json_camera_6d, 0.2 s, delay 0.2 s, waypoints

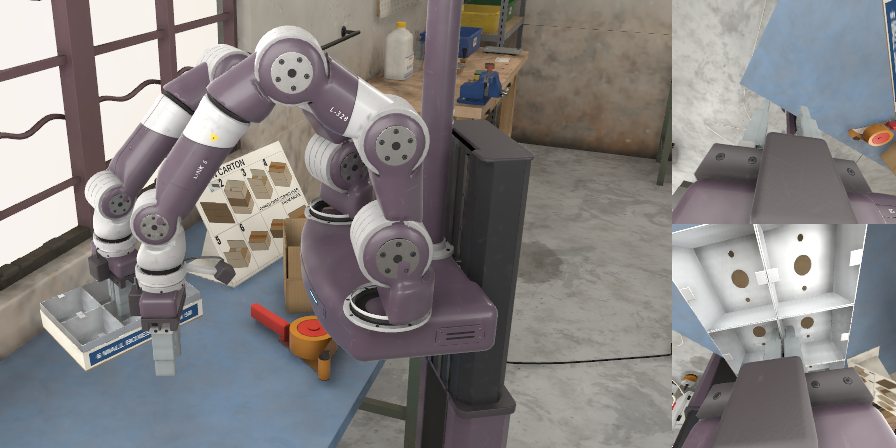R -374 142 1356, -6 85 53, -68 -42 60, 7. L -246 196 1131, -2 92 39, -5 -40 92, 40. Base. Camera 1718, 2 -92 -39
{"right": {"position": [-0.374, 0.142, 1.356], "rotation": [-0.727, 0.328, -0.603, -0.684, -0.420, 0.596], "gripper": 0.007}, "left": {"position": [-0.246, 0.196, 1.131], "rotation": [-0.999, 0.005, -0.052, -0.050, -0.395, 0.917], "gripper": 0.040}, "base": [0.000, 0.000, 0.000]}

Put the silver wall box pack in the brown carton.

{"right": {"position": [-0.374, 0.141, 1.353], "rotation": [-0.720, 0.332, -0.609, -0.691, -0.415, 0.592], "gripper": 0.000}, "left": {"position": [-0.246, 0.197, 1.130], "rotation": [-0.999, 0.004, -0.053, -0.050, -0.393, 0.918], "gripper": 0.040}, "base": [-0.006, -0.008, -0.018]}
